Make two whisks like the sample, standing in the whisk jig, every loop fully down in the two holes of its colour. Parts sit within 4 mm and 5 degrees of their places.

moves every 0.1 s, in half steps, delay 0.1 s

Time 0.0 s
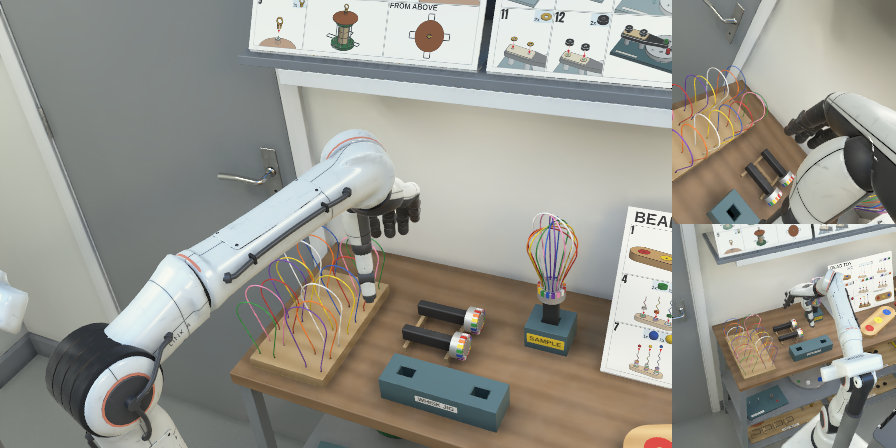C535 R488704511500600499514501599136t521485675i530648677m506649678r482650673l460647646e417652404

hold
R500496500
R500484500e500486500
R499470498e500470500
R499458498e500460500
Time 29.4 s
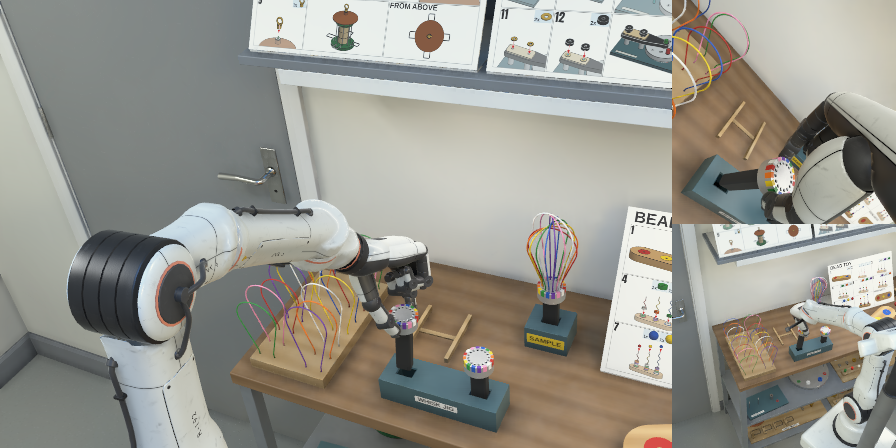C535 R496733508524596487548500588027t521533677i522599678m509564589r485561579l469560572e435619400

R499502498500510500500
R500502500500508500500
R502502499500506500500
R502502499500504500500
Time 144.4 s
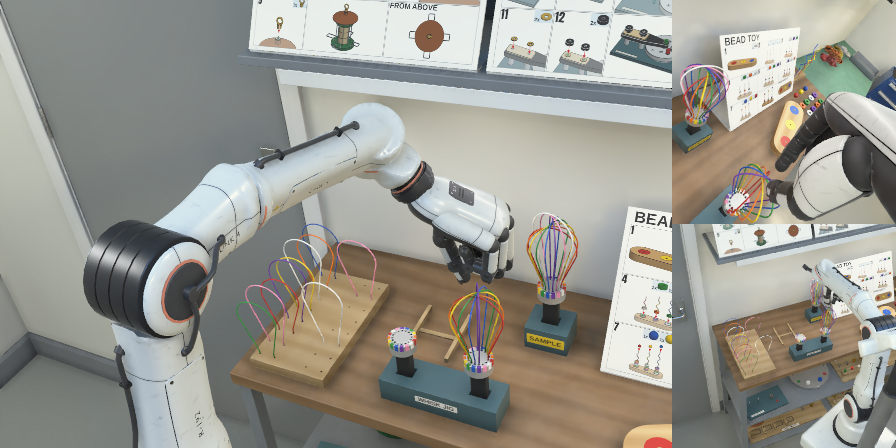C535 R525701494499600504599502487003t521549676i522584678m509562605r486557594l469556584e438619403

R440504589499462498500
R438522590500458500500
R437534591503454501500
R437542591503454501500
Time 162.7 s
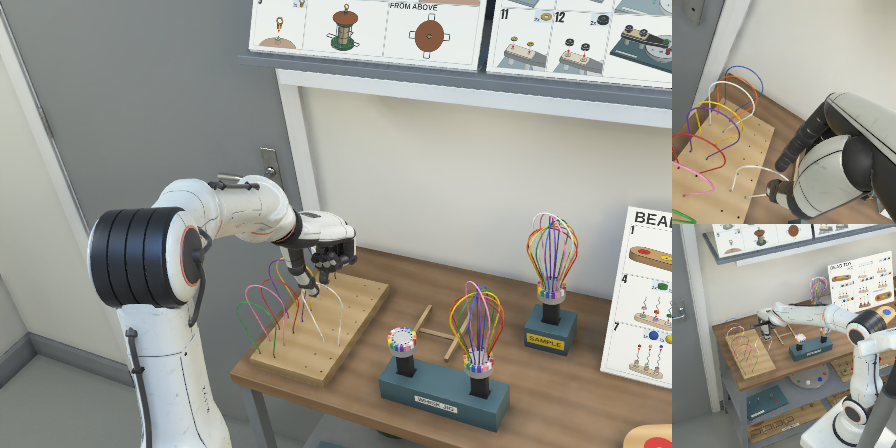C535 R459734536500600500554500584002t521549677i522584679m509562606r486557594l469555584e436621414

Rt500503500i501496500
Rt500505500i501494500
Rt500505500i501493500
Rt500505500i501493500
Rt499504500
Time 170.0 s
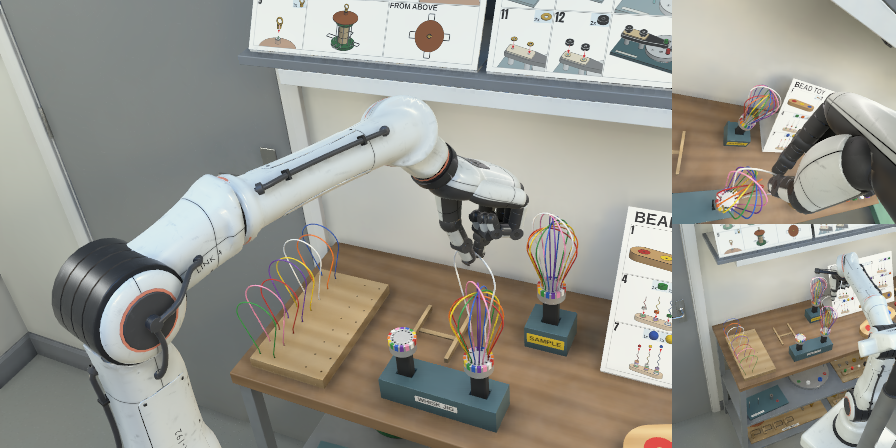C535 R527692492497600498585504553000t521555677i524574678m509562600r486558590l469556581e433619395

R499530498
R499518498
hold
hold
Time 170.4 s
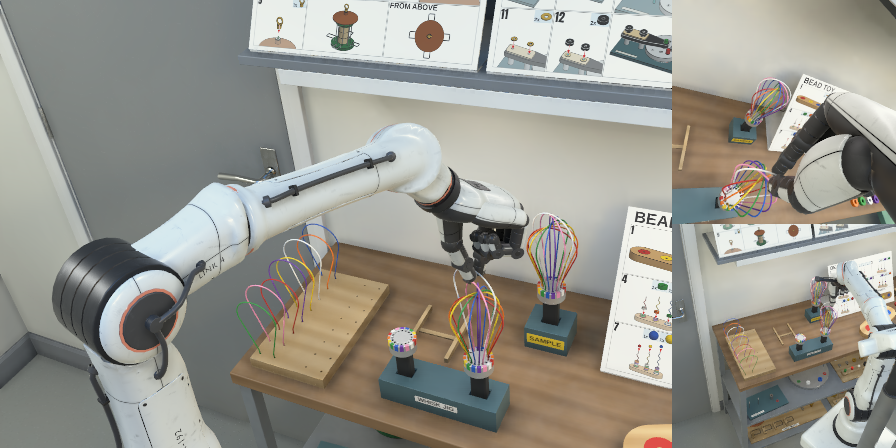C535 R527699492497600498583504555000t521555677i524574678m509562600r486558590l469556581e433619395

hold
hold
hold
hold
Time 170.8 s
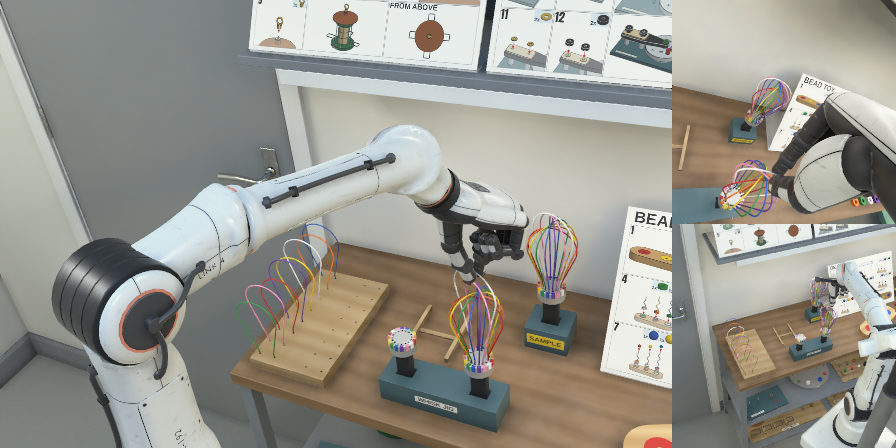C535 R527700492497600498584503555000t521555677i524574678m509562600r486558590l469556581e433619395

hold
hold
hold
R500502500
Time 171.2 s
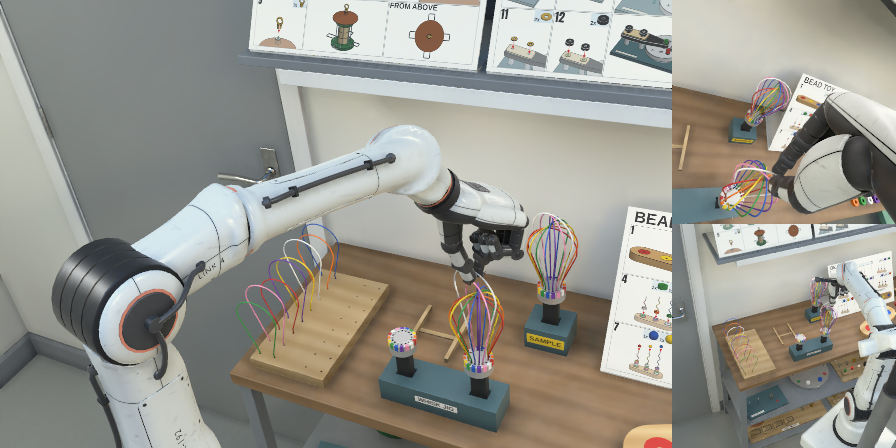C535 R527700492497600498584503555000t521555677i524574678m509562600r486558590l469556581e433619395

hold
R499504498
R497502499
R497502499
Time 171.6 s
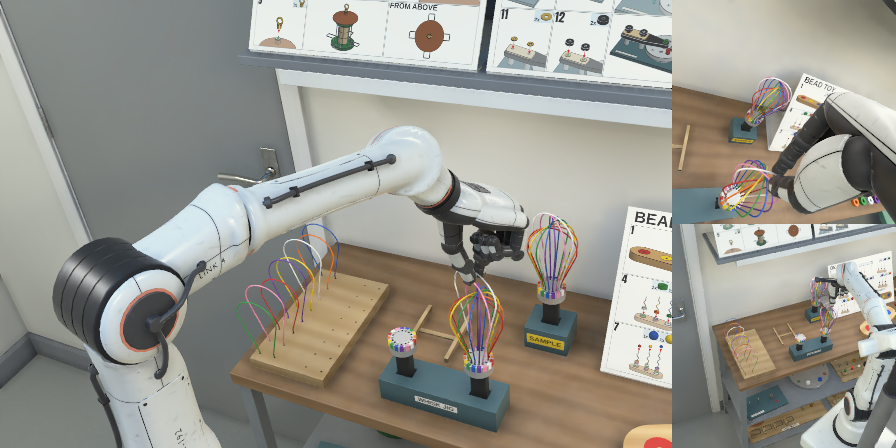C535 R527700492497600498584503555000t521555677i524574678m509562600r486558590l469556581e433619395

R497502499
R499504498
R500504500
R500506500
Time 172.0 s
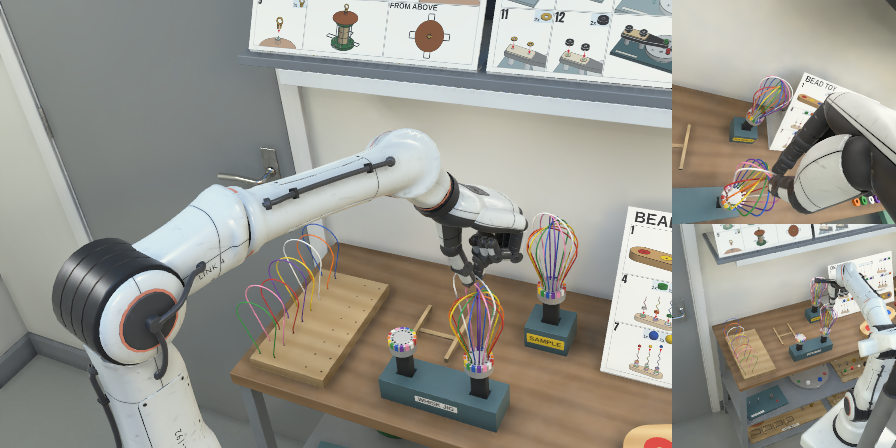C535 R526701492497600498584503555000t521555677i524574678m509562600r486558590l469556581e433619395

R499506498
R499508498
R500508500t501502500i500498500m500500499r500500499l501500499
R503508501t500501500i500499500m500500499l500500499
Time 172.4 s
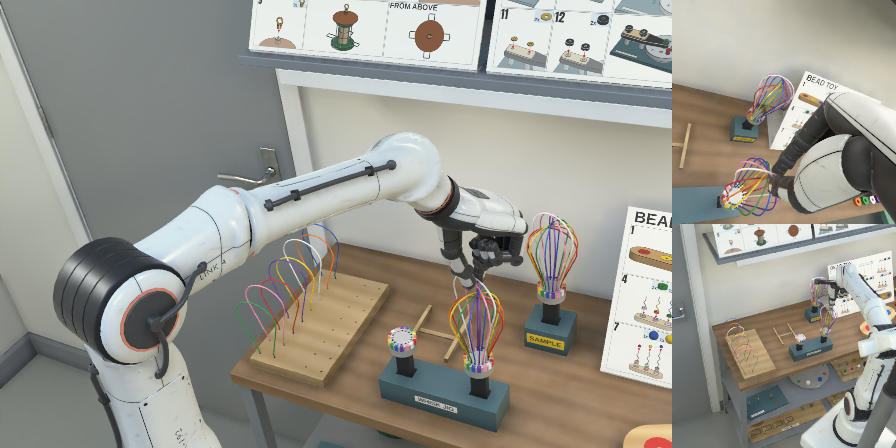C535 R526703492497600498584503555000t521555677i524574678m509562600r486558590l469556581e434619396

R504508502t500499500i500500499m500500501r500500501l500500501
Rt500499500i500504501m500500501r500500501l500500501
R500502500t500499499i500504500
Rt500499499i499507500
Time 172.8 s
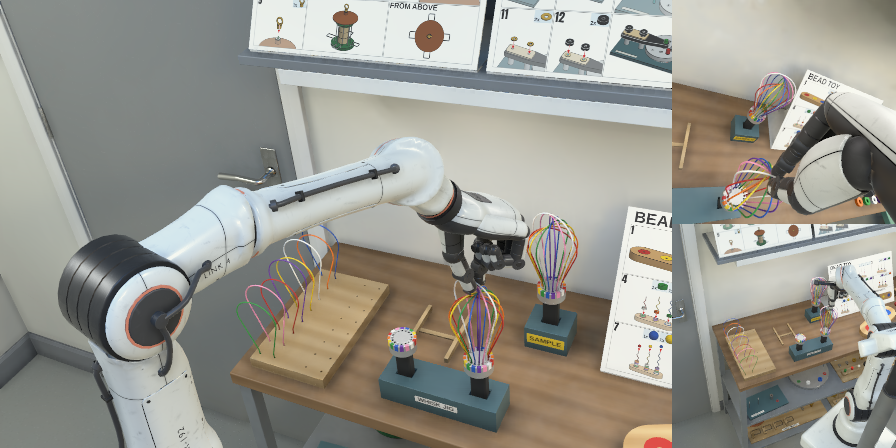C535 R527705492497600498584504555000t521552677i524573678m509562601r486558590l469556581e434619396

Rt500495500i498510500m500500501
Rt500495500i498513500m500500503r500500502l501500502
Rt500498500i499506500r500500503
Rm500500503l501500502
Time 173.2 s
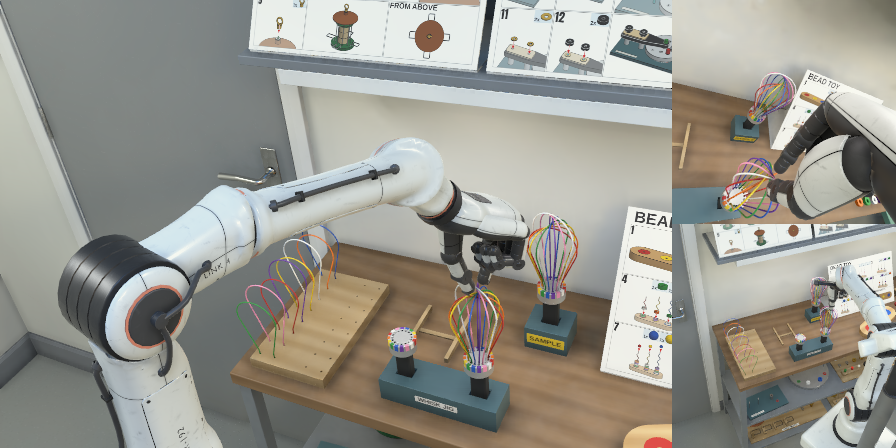C535 R527705492497600498584504555003t521548677i522583679m509562602r486558591l469556582e434619396

Ri500498499l501499502
R497492499t500501500r500499501
R496472500
R482460509501498502500
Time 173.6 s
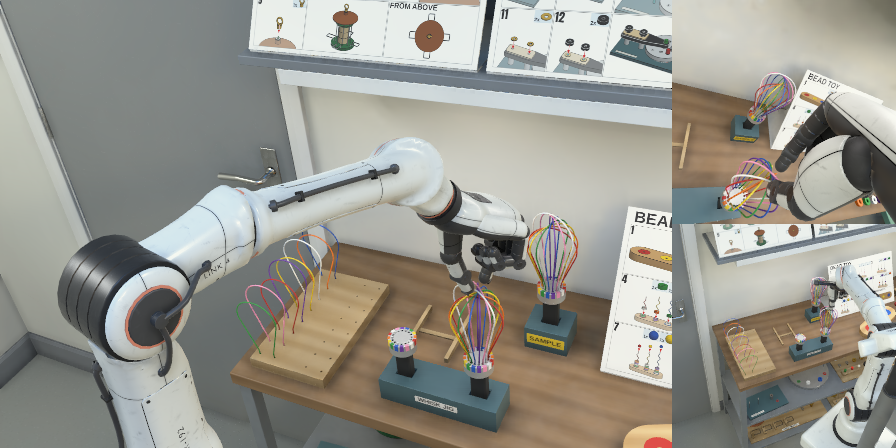C535 R527704492497600498584503555003t521548677i522584678m509562605r486557593l470555584e434619396

R452466530501492502500
R424484548500488500500
R408498560499488498500
R401512564502488499500
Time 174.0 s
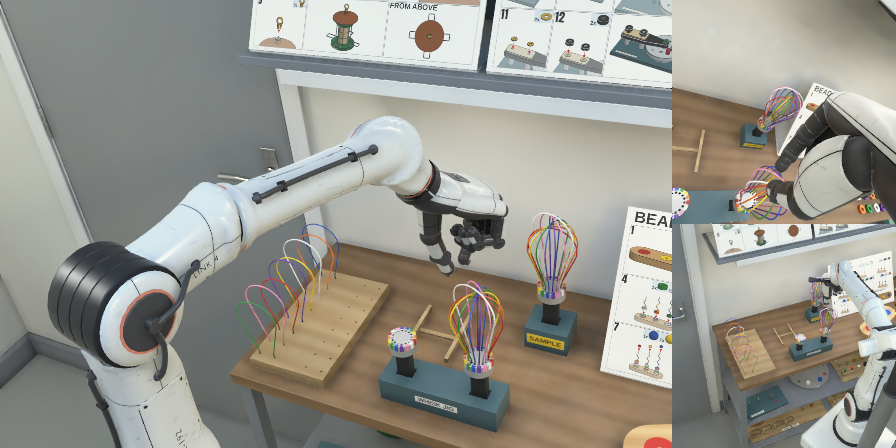C535 R517698498497600498581503559002t521549677i522583678m509562605r486557594l470555585e432619394

R399528565503486501500
R400538562501484502500
R403542560501486502500
R406540561504486502500
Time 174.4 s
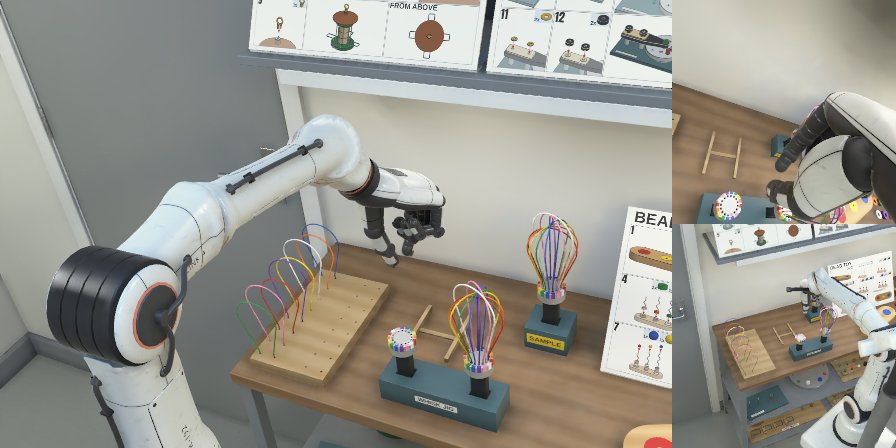C535 R498702510499600498575502566002t521549677i522583678m509562605r486557594l470555585e433619394

R404540562504486502500
R403542560501486502500
R402542561501486502500
R403542563504486502500
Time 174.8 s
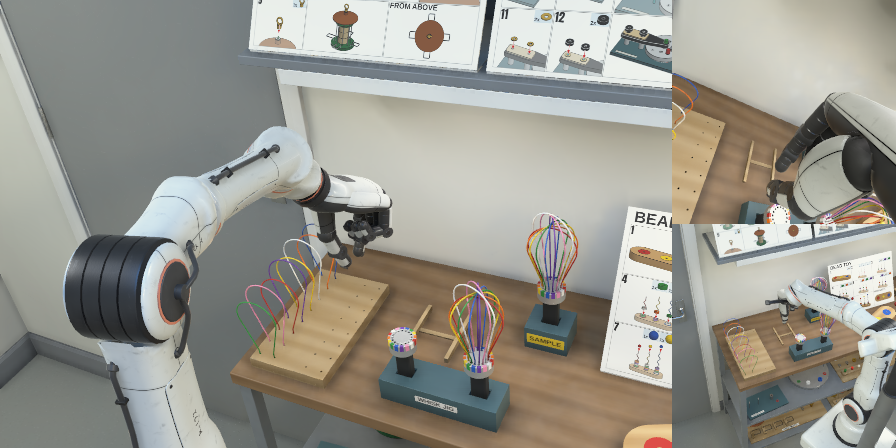C535 R475712526500600498567501574002t521549677i522583678m509562605r486557594l470555585e435619401

R404540562504486502500
R409538559503486501500
R415536553503486501500
R425532546504488502500
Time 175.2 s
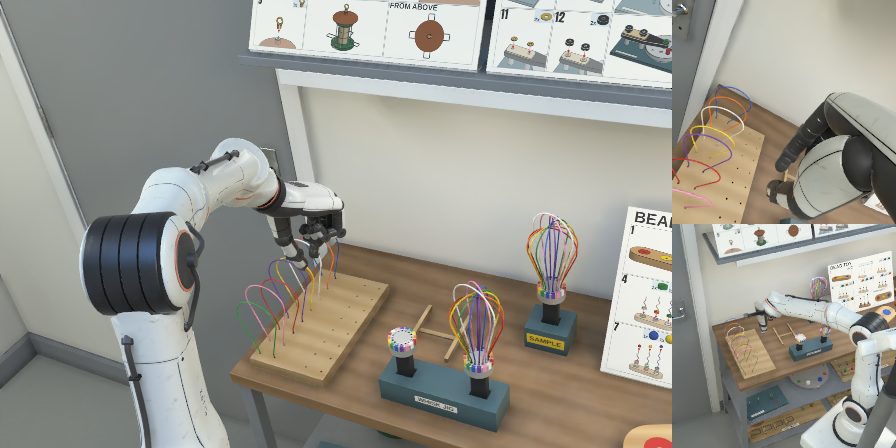C535 R454721539501600499559501580002t521549677i522583678m509562605r486557594l470555585e434620412

R442526536
R456522527502496503500
R466520521
R476516515
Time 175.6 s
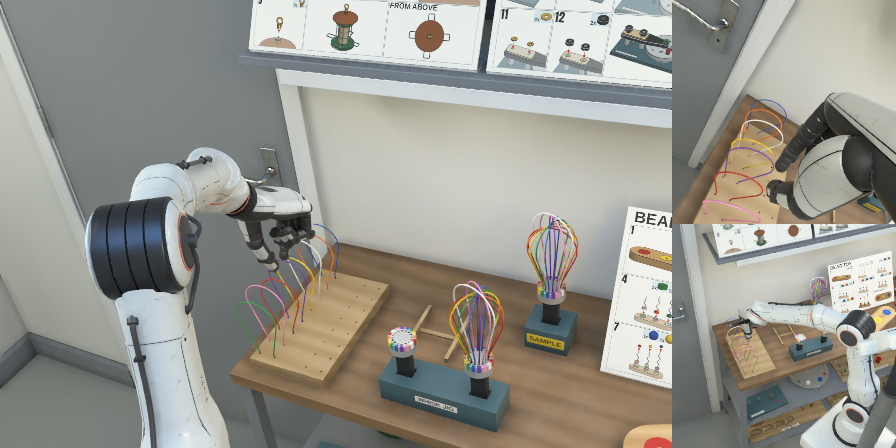C535 R440727548500600499554500584002t521549677i522583678m509562605r486557594l470555585e432623422

R488510507
hold
hold
hold
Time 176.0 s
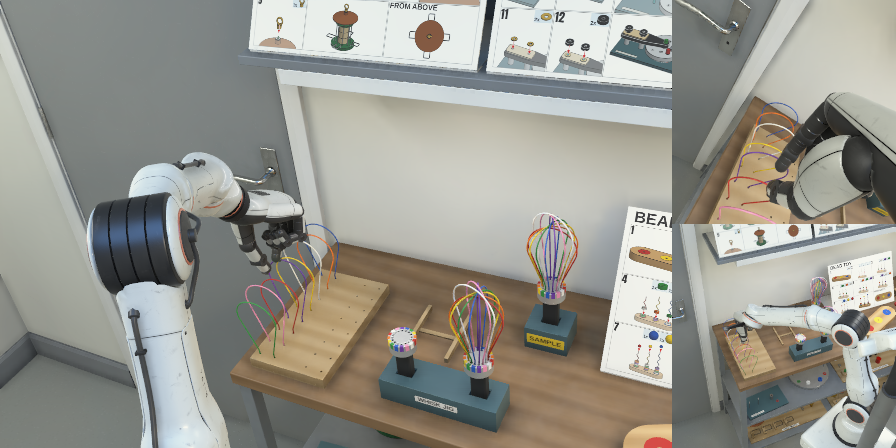C535 R436730550500600500554500584002t521549677i522583678m509562605r486557594l470555585e431624425

hold
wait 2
R502496496
R504496495
hold
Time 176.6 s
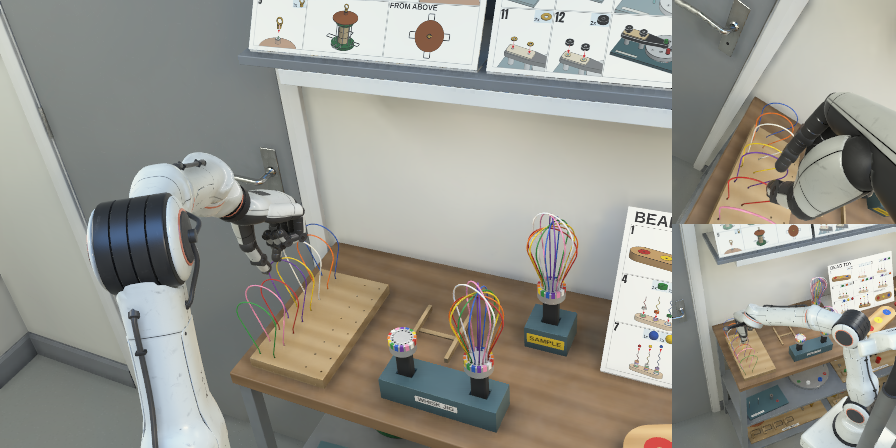C535 R437730550499600500554500584002t521549677i522583678m509562605r486557594l470555585e431623424

hold
hold
R502512499
R503524501
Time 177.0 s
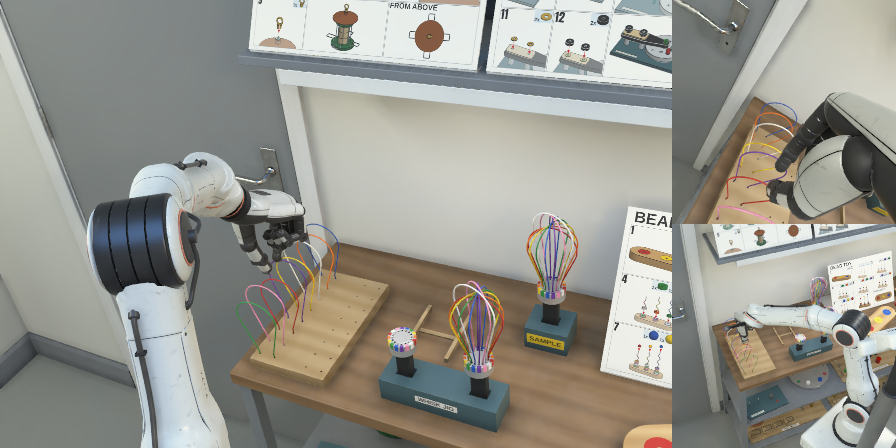C535 R437729550499600500554500584002t521549677i522583678m509562605r486557594l470555585e431623424

R502530499
R501528497
R500528496
R500524496
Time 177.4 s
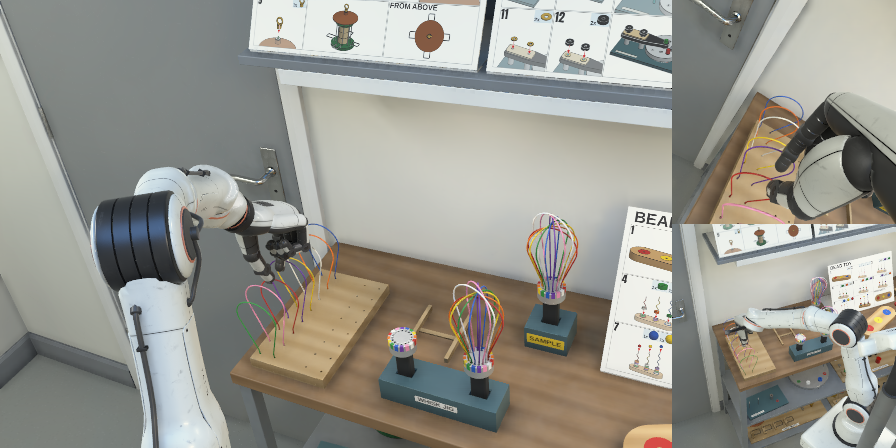C535 R437735550499600500554501584002t521549677i522583678m509562605r486557594l470555585e431624427

R500520496
R501516497
R501508497
hold
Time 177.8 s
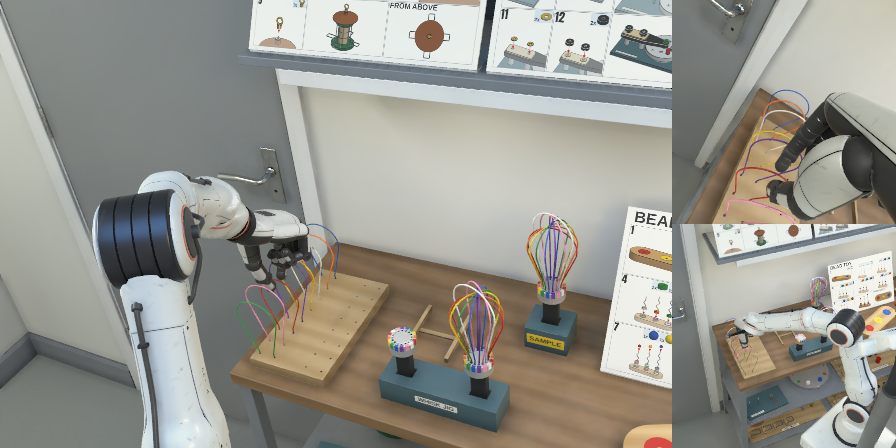C535 R437741550499600500554500584002t521549677i522583678m509562605r486557594l470555585e431625429

hold
hold
Rt500505500i500497500
hold
Rt500505500i500496500
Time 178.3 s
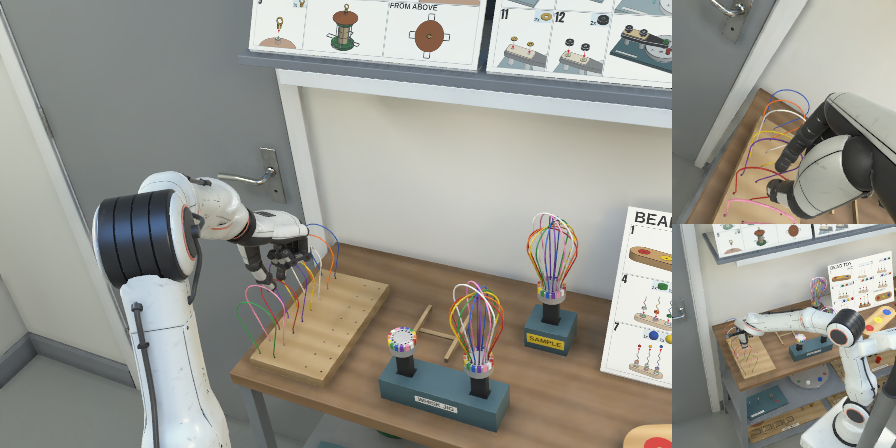C535 R437741550499600500554500584001t521550677i522583678m509562605r486557594l470555585e431625429

Rt500505500i500496500
Rt500504500i500496500
Rt500505500i500496500
Rt500501500i500499500
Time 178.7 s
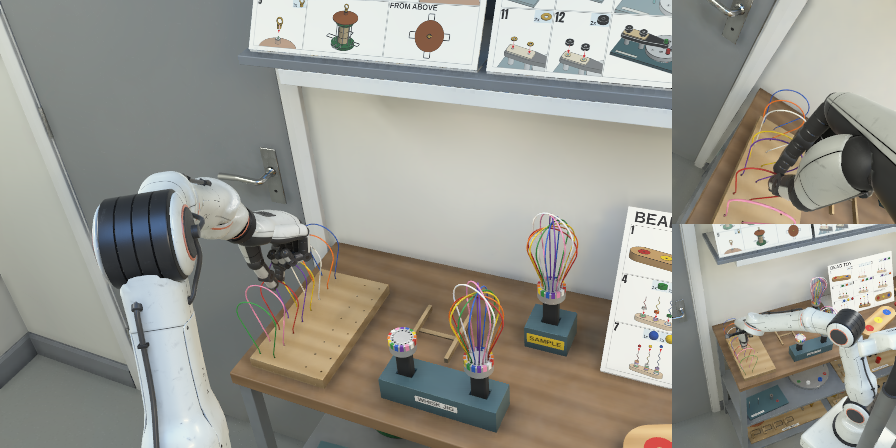C535 R437741550499600500554500584000t521557677i523578678m509562605r486557594l470555585e431625429

Rt500502499i500498499m500500498r500501498l500501498
Rt501504499i501496499m500500497r500501497l500501497
Rm500500496r500501496
Rl501500498
R501500497
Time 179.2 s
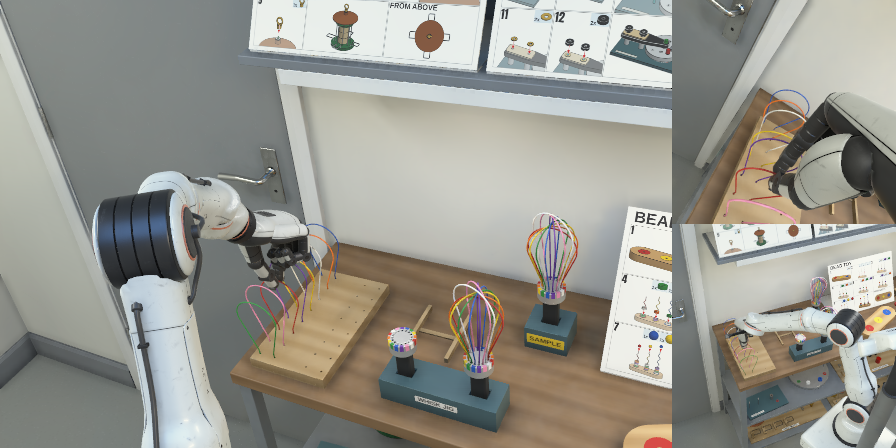C535 R437741550499600500554500584000t521557677i523578679m509562602r486558591l470556582e431625429

R500500496
R499500494
R500498493
R500496493
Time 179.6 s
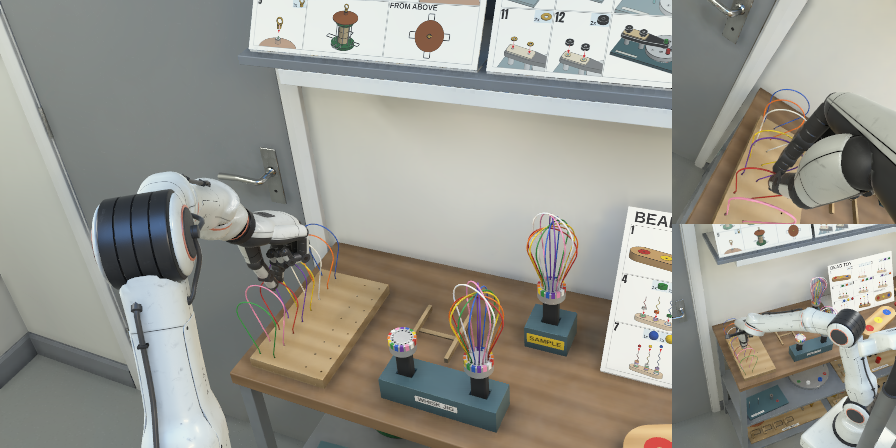C535 R437741549499600500554500584000t521558677i523578679m509562601r486558590l470556581e431625428

R500494496
R500490496
R501484497
R501474497
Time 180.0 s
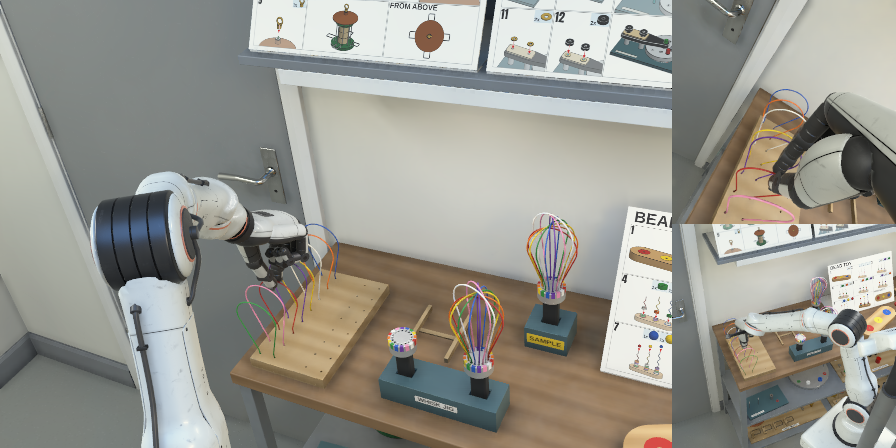C535 R436739549499600500554500584000t521557677i523578679m509562601r486558590l470556581e431625427

R501464497
R504456495499500498500
R512454493
R524446485500500500500
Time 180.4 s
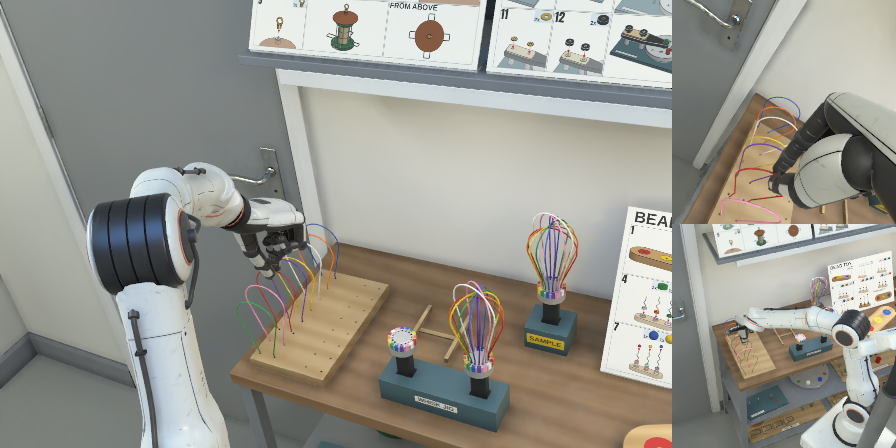C535 R437733549500600500554500584000t521557677i523578679m509562601r486558590l470556581e431623424

R540434477
R552420470
R560410467
R565404464
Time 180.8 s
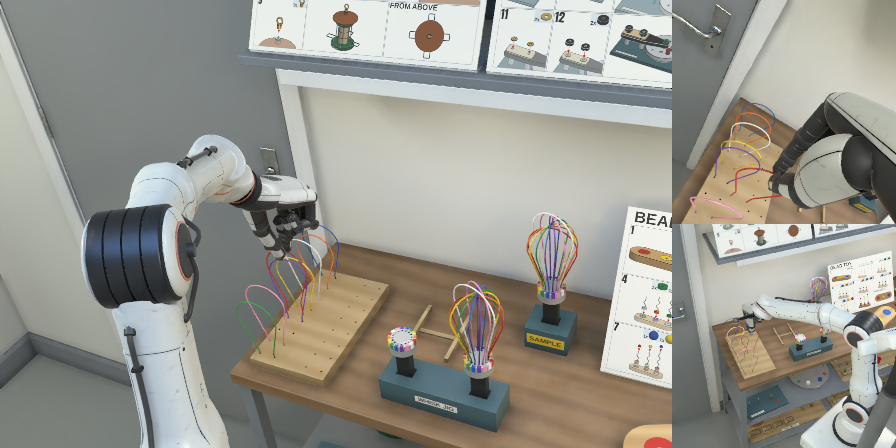C535 R446717544500600501554500584000t521557677i523578679m509562601r486558590l470556581e433621415

R569406459
R575426451
R586456437
R592480429
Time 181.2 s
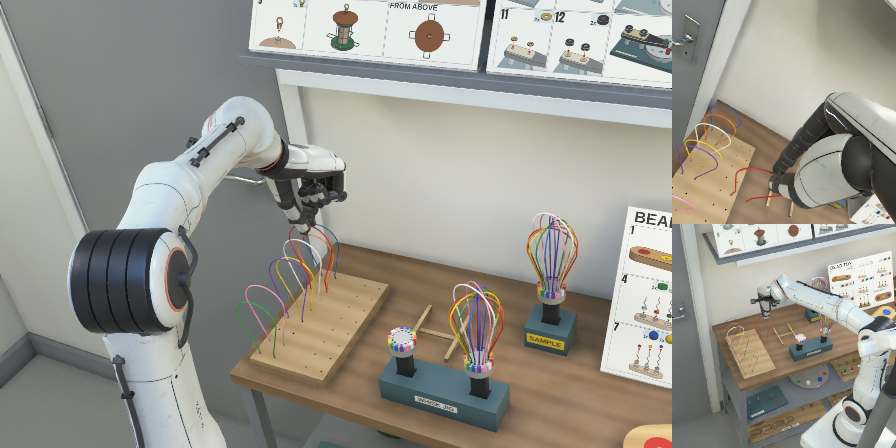C535 R459700536500600501554500584000t521557677i523578679m509562601r486558590l470556581e434619403

R594494425
R588500429
R579502434
R567506444
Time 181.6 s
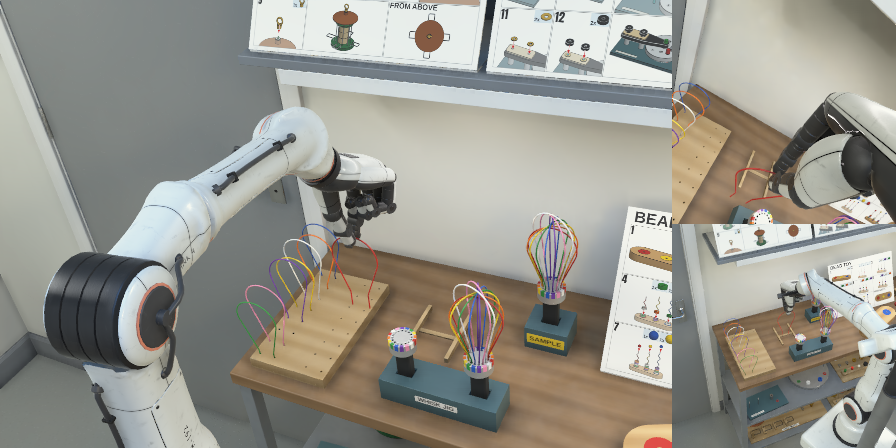C535 R479698520499600501554500584000t521557677i523578679m509562601r486558590l470556581e432619392

R556510453
R543512464
R532510473
R522508482
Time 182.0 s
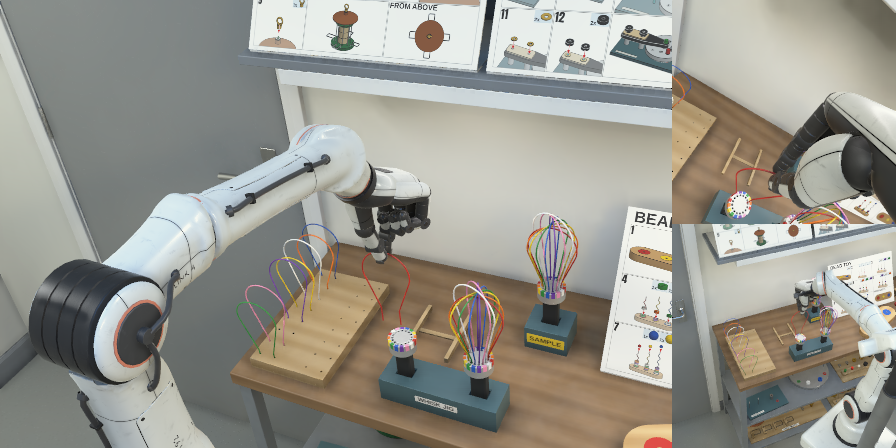C535 R492700510499600501554500584000t521557677i523578679m509562601r486558590l470556581e430619389

R514506489
R507502493
hold
hold
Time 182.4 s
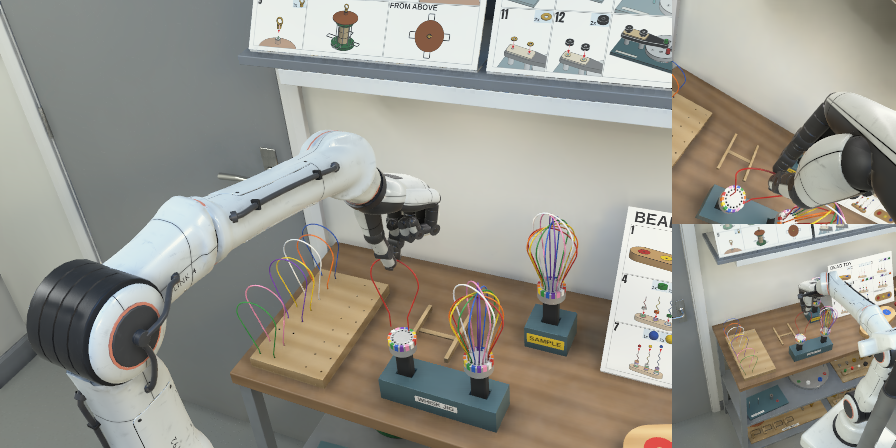C535 R495701507499600500554500584000t521557677i523578679m509562601r486558590l470556581e430619389

hold
hold
hold
hold
